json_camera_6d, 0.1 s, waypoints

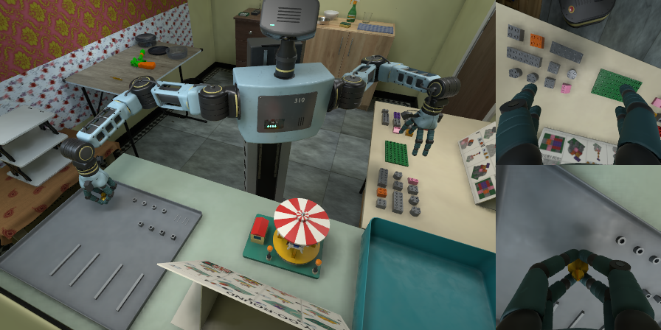R -512 116 934, -1 73 69, 99 -7 8, 0, tips 19 -6 129, 19 7 129, -19 6 129, -19 -7 129. L 632 -91 997, -1 72 69, 6 -69 72, 112, tips 19 66 131, 19 -66 131, -19 -66 131, -19 66 131. Base. Camera 1575, 1 -73 -69
{"right": {"position": [-0.512, 0.116, 0.934], "rotation": [-0.108, -0.683, 0.723, 0.994, -0.070, 0.083], "gripper": 0.000, "thumb": [0.019, -0.006, 0.129], "index": [0.019, 0.007, 0.129], "middle": [-0.019, 0.006, 0.129], "ring": [-0.019, -0.007, 0.129]}, "left": {"position": [0.632, -0.091, 0.997], "rotation": [-0.998, -0.045, 0.037, 0.058, -0.690, 0.721], "gripper": 0.112, "thumb": [0.019, 0.066, 0.131], "index": [0.019, -0.066, 0.131], "middle": [-0.019, -0.066, 0.131], "ring": [-0.019, 0.066, 0.131]}, "base": [0.000, 0.000, 0.000]}

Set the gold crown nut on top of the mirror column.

{"right": {"position": [-0.472, 0.080, 0.886], "rotation": [-0.204, -0.673, 0.711, 0.979, -0.137, 0.152], "gripper": 0.000, "thumb": [0.019, 0.000, 0.126], "index": [0.019, -0.004, 0.124], "middle": [-0.019, -0.003, 0.124], "ring": [-0.019, 0.003, 0.124]}, "left": {"position": [0.633, -0.090, 0.997], "rotation": [-0.998, -0.049, 0.038, 0.061, -0.691, 0.720], "gripper": 0.112, "thumb": [0.019, 0.067, 0.131], "index": [0.019, -0.066, 0.131], "middle": [-0.019, -0.066, 0.131], "ring": [-0.019, 0.066, 0.131]}, "base": [0.000, 0.000, 0.000]}
